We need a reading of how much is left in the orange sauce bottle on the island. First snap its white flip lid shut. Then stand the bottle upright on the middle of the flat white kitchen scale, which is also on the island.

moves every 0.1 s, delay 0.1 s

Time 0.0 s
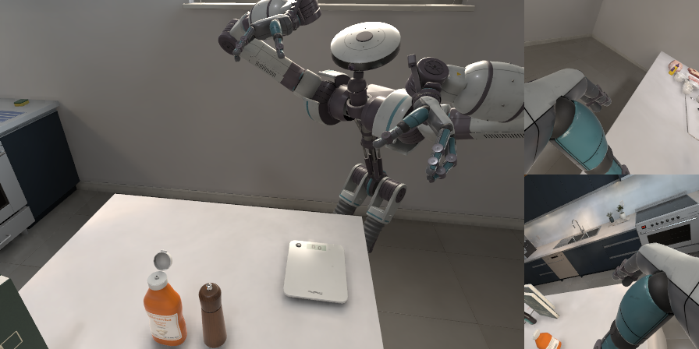C531 R496550518480559422404503527119t521486652i530630654m506630655e470554639 L580587414430559459445492583119t521513652i530370654m506370654e713577449

hold
R499503495t500503501i500497501m500496500
R497508488500499500500t500504501i500495501m500495500
R495515476501498500500t500505501m500495500
R492522465501497500500t500504501i500495500m500495500
R490527457501497500500t500505500i500496500m500495500
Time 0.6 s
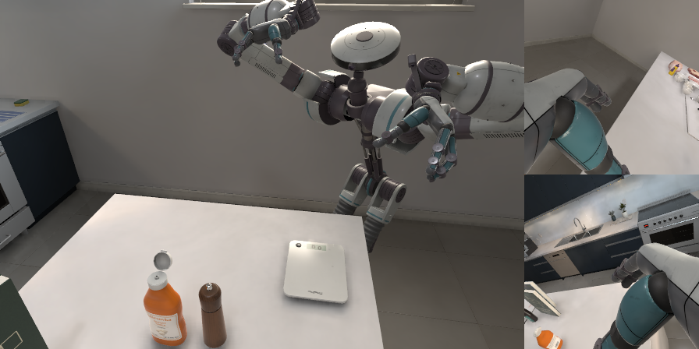C531 R495554512482560422403503525113t522491653i530624655m506625654e469555635 L580587414430559459445492583119t521513652i530370654m506370654e713577449

R489530453501497500500t500506501m500499500
R489529453501497500500t500518502i500490502m500495500e493510468
R490530453501496501500t500500499i500499500m500499500e494510469
R490529454500496501500t500506500i500496500m500496500
R490529454500496500500t500492499i500505499m500501500
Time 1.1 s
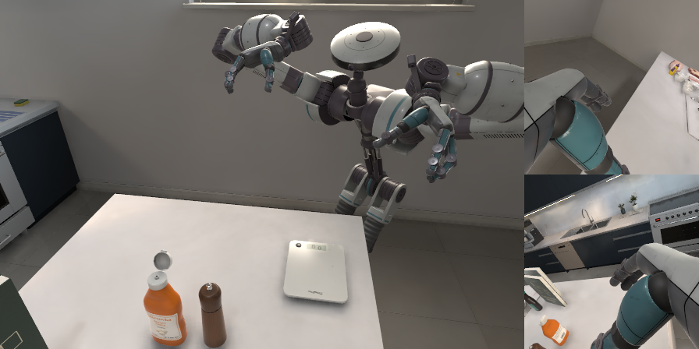C531 R489569488486562423402501519096t521502654i530617656m506620654e465560619 L580587414430559459445492583119t521513652i530370654m506370654e713577449

R489530453501497500500
R489530452501497500500t500494499
R489530452500496500500
R489529453500496500500
R489529454500497501500
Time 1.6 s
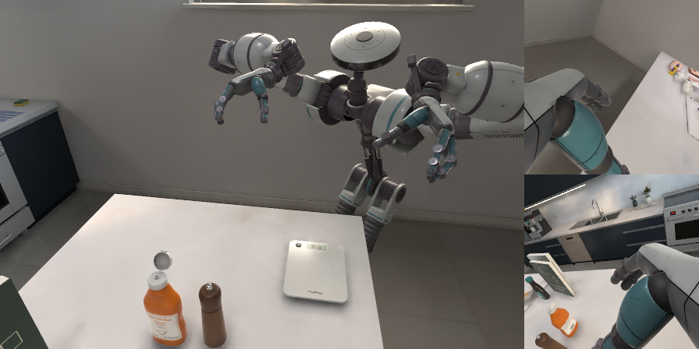C531 R484584464491564424401501512104t521496653i530620655m506620654e462568602 L580587414430559459445492583119t521513652i530370654m506370654e713577449

R490529454500497501500e502513468
R490530453500497500500
R489529452500496500500
R489531452501496500500
R489529453500497501500
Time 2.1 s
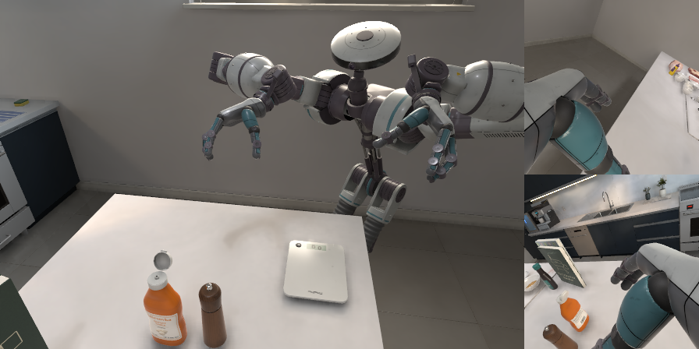C531 R479598443495565425400501507104t521496653i530620655m506620654e463576585 L580587414430559459445492583119t521513652i530370654m506370654e713577449

R489529453500497501500
R489529453500497500500
R489529453500496500500
R489529453500497500500
R489529454500497501500
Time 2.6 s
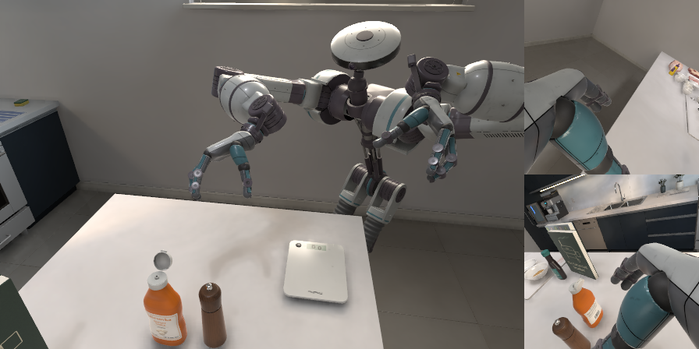C531 R473615417501567426400501500104t521496653i530620655m506620654e466585568 L580587414430559459445492583119t521513652i530370654m506370654e713577449

R490527455500497501500
R491523463500497501500
R493517473
R495509485
R498502494499500500500
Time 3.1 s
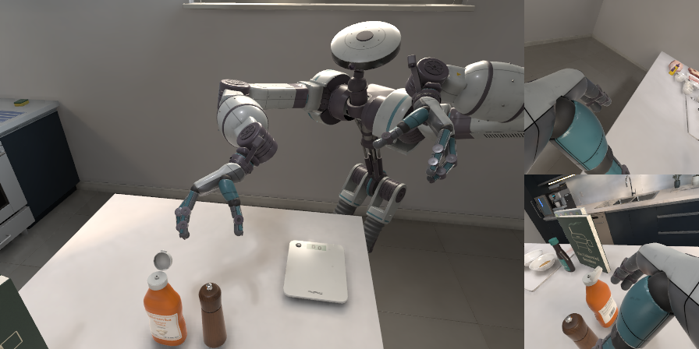C531 R468627398504569427400500495104t521496653i530620655m506620654e473594552 L580587414430559459445492583119t521513652i530370654m506370654e713577449

R499499499
hold
hold
R496501495
R489502486
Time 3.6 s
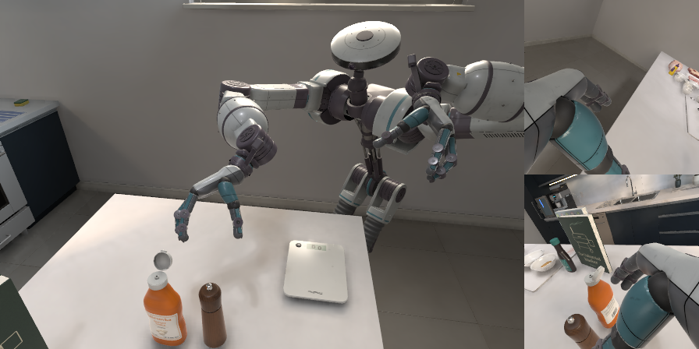C531 R468627397504568427400500495104t521496653i530620655m506620654e474595551 L580587414430559459445492583119t521513652i530370654m506370654e713577449

R486500478
R487497474
R491492474500501500500
R493489474
R495488473
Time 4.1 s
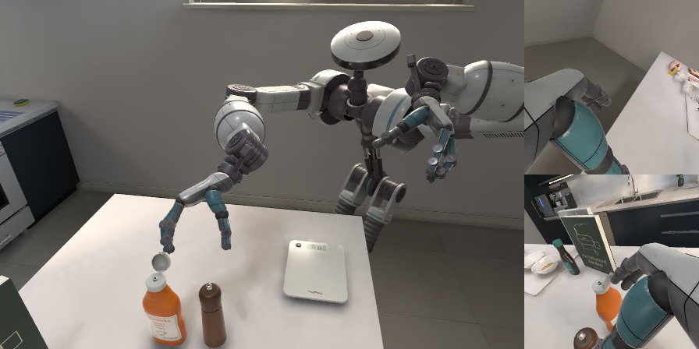C531 R462626386504569427400500495104t521496653i530620655m506620654e480596542 L580587414430559459445492583119t521513652i530370654m506370654e713577449

R495489472
R495493473
R495497474
R496503479
R498507486
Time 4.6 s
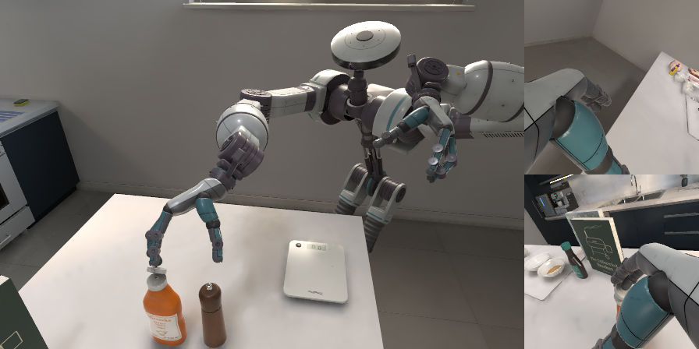C531 R459623372504569428400501495104t521496653i530620655m506620654e493597529 L580587414430559459445492583119t521513652i530370654m506370654e713577449

R498510493
R498511497
R499508499
R500504500
hold
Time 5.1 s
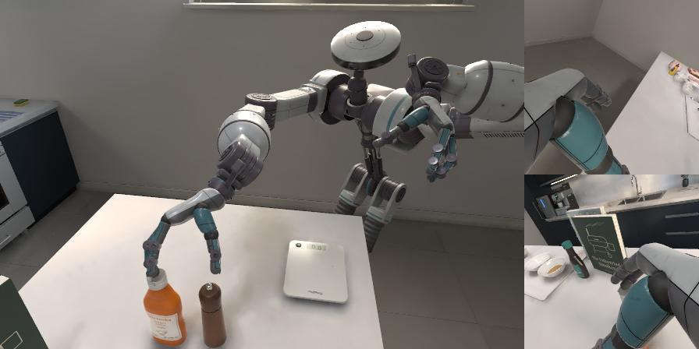C531 R458626370503568427400499496104t521496653i530620655m507620654e498599524 L580587414430559459445492583119t521513652i530370654m506370654e713577449

hold
Rm498500500
R499504499
R498504500
R492497503500502499500
R483491507499505498500m497501501
R472499512498510498500m498501501
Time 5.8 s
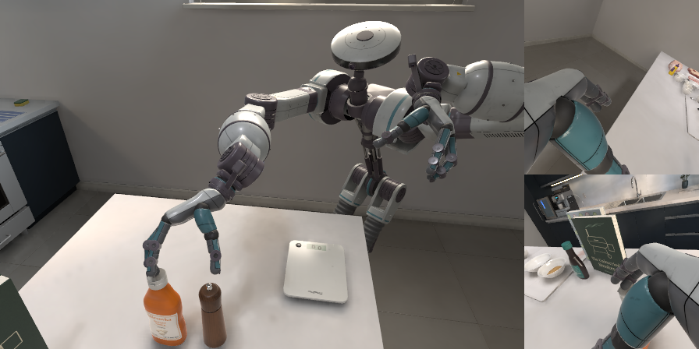C531 R458626370502568427400499497104t521496653i530620655m506620654e497599525 L580587414430559459445492583119t521513652i530370654m506370654e713577449

R469517515497514499500m501500500
R475539509497516500500
R485550500497514501500
R494553493498509501500
R496548491
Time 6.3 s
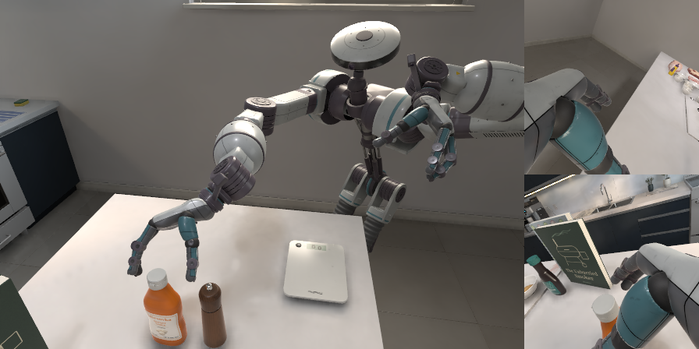C531 R445637375486565425402500518104t521496653i530620655m506620654e498605523 L580587415430559459445492583119t521513652i530370654m506370654e713577449

R498536493
R499525496
R500513499
R500506500
hold
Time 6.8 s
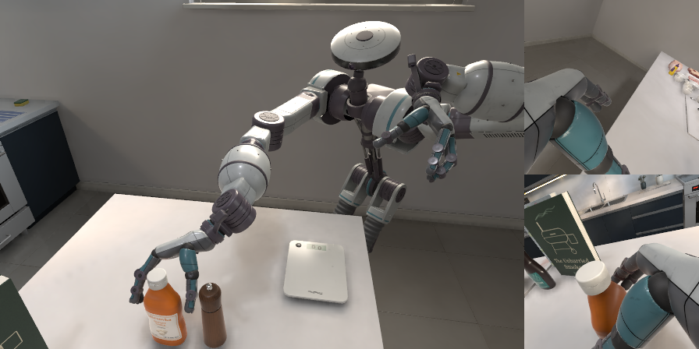C531 R443654372484564425402500521104t521496653i530620655m506620654e504615519 L580587414430559459445492583119t521513652i530370654m506370654e713577449

hold
Rt500502500m500498500
Rt500506500i500496500m500495500
Rt500509500i500493500m500491500
Rt500510500i500490500m500490500
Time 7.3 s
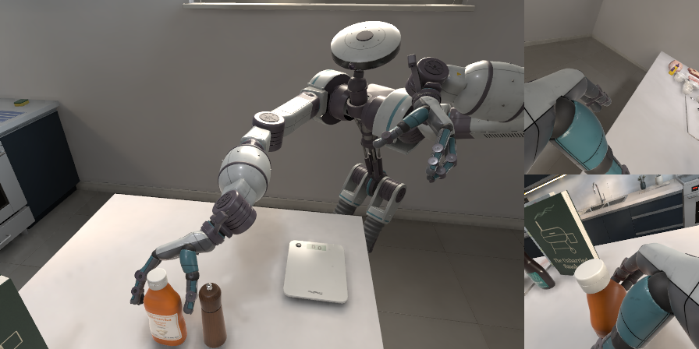C531 R443654372483564425402500521097t522500653i530618655m506617654e504615518 L580587414430559459445492583119t521513652i530370654m506370654e713577449

Rt500511500i500490499m500489500
Rt500510500i500490500m500490500
Rt500504500i500496500m500495500
Rt500499500i500499500m499500500
Rt500509500i500494500m500498500
Rt501519499i500488499m500494499
R500499500t501525498i500485499m500492499
R500493500i500485499
